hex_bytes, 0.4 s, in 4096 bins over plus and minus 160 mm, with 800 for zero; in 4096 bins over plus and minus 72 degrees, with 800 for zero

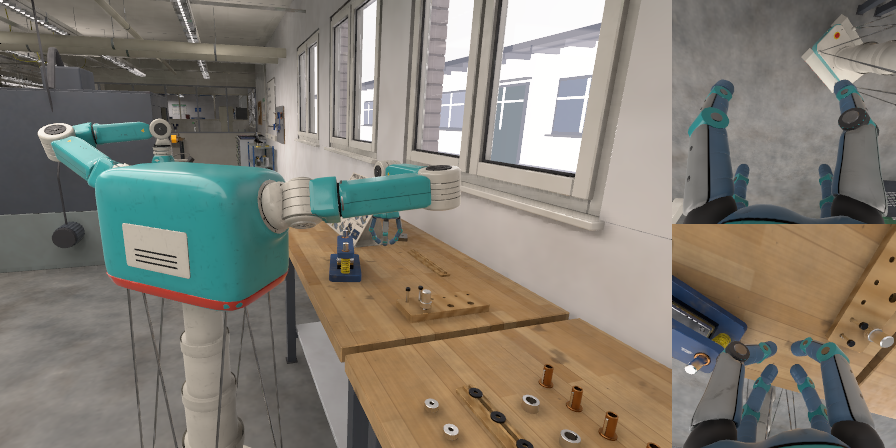R 157 361 1153, 0 100 0, -14 0 -99, 25, tips 0 -20 123, 20 0 123, 0 19 123, -19 0 123. L -597 250 1358, 0 100 0, 91 0 -41, 126, tips 0 73 123, 73 0 123, 0 -73 123, -73 0 123. Base. Camera 529, 0 26 97, 100 -1 0

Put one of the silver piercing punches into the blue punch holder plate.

7F47EE8018028007F9CB78008008008008008008008008008008008007F47F58028008017F90008008008008008008008008008008008008006F081D75C
